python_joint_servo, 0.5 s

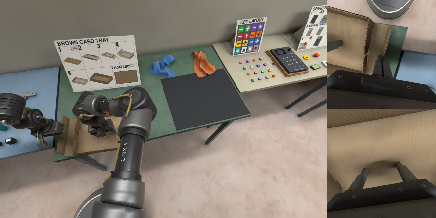R joints 82 15 -110 91 -68 -8 158, 501 -123 795, 0 0 -100, 12 -99 0, 80. L joints 94 11 -116 99 -60 0 0, 486 78 853, 0 -7 -100, -4 100 -7, 2. Torso joints 742. Base. Camera 185 -363 1606, 47 -9 -88, -12 -99 4
right.servo_j([1.440, 0.262, -1.914, 1.583, -1.194, -0.132, 2.766])
right.gripper.move(0.080)
left.servo_j([1.638, 0.191, -2.030, 1.733, -1.051, 0.001, -0.008])
left.gripper.move(0.002)
torso.move(0.742)
base.move(0.000, 0.000, 0.000)

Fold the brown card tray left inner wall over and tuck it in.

right.servo_j([1.434, 0.261, -1.917, 1.574, -1.187, -0.133, 2.758])
left.servo_j([1.689, 0.047, -2.050, 1.652, -1.136, 0.084, 0.058])
left.gripper.move(0.000)
torso.move(0.740)
